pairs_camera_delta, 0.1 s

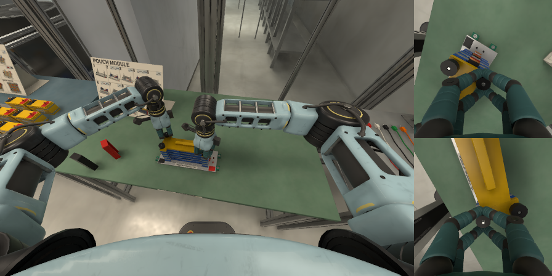R -5 56 553, 0 58 82, 46 -73 51, 0, tips 19 -6 130, 19 5 131, -19 5 131, -19 -5 131. L -177 -17 605, 0 58 81, -34 -76 55, 0, tips 19 5 131, 19 -6 131, -19 -3 129, -19 6 131. Base. Head 0 54. Camera 622, 0 -58 -82

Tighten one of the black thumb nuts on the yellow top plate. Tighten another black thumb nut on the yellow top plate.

R: position x=-1 y=+0 z=+0 rotation rx=-0.1 ry=+22.6 rz=+31.8 grip=+1 thumb thumb_x=+0 thumb_y=+10 thumb_z=-5 index index_x=+0 index_y=-16 index_z=-9 middle middle_x=+0 middle_y=-18 middle_z=-9 ring ring_x=+0 ring_y=+16 ring_z=-9 | L: position x=+0 y=+0 z=+0 rotation rx=+0.4 ry=+22.9 rz=+32.2 thumb thumb_x=+0 thumb_y=-11 thumb_z=-5 index index_x=+0 index_y=+18 index_z=-9 middle middle_x=+0 middle_y=+13 middle_z=-7 ring ring_x=+0 ring_y=-17 ring_z=-9 | base forward=+0 left=+0 turn_left=+0.0
